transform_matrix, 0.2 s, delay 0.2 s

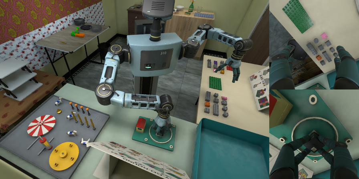R 431 -24 825, 11 -1 -99, -31 95 -4, 18, tips 19 -16 130, 19 17 130, -19 16 130, -19 -16 131. L 169 506 977, 0 -1 -100, 92 39 0, 112, tips 19 66 131, 19 -66 131, -19 -66 131, -19 66 131. Base. Camera 838 -254 1575, -72 12 -69, 16 99 1
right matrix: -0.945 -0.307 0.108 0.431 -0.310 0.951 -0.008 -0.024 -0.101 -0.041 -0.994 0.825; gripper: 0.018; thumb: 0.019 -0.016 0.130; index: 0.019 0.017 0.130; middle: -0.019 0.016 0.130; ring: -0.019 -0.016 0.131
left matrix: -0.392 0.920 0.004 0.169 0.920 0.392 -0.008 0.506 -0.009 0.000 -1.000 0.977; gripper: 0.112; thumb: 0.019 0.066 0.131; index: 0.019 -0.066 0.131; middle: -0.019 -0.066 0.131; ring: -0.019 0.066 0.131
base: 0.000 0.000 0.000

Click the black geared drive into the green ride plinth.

right matrix: -0.945 -0.307 0.109 0.431 -0.310 0.951 -0.007 -0.024 -0.101 -0.040 -0.994 0.817; gripper: 0.003; thumb: 0.017 -0.003 0.125; index: 0.022 -0.007 0.118; middle: -0.016 -0.006 0.120; ring: -0.016 0.007 0.120
left matrix: -0.392 0.920 0.004 0.169 0.920 0.392 -0.007 0.505 -0.008 0.001 -1.000 0.977
